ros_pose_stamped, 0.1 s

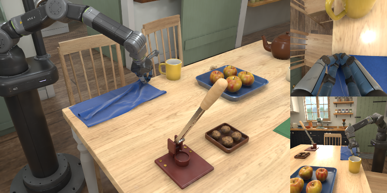R 433 515 23, -28 34 -90, 65 -62 -44, 1, tips 0 -6 148, 8 1 150, 3 10 151, -8 -1 152. Camera 1381 -106 603, -72 47 -51, 56 83 -4
pose: {position: {x: 0.4328, y: 0.5145, z: 0.0235}, orientation: {x: -0.898, y: -0.378, z: 0.063, w: 0.218}}
gripper: {position: 0.0005}
thumb: {thumb_x: 0.0000, thumb_y: -0.0063, thumb_z: 0.1485}
index: {index_x: 0.0078, index_y: 0.0006, index_z: 0.1501}
middle: {middle_x: 0.0030, middle_y: 0.0103, middle_z: 0.1512}
ring: {ring_x: -0.0081, ring_y: -0.0006, ring_z: 0.1524}

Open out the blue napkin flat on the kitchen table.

pose: {position: {x: 0.4305, y: 0.5137, z: 0.0190}, orientation: {x: -0.899, y: -0.400, z: -0.014, w: 0.180}}
gripper: {position: 0.0000}
thumb: {thumb_x: 0.0000, thumb_y: 0.0039, thumb_z: 0.1432}
index: {index_x: -0.0077, index_y: -0.0004, index_z: 0.1416}
middle: {middle_x: 0.0003, middle_y: -0.0080, middle_z: 0.1422}
ring: {ring_x: 0.0102, ring_y: -0.0005, ring_z: 0.1441}
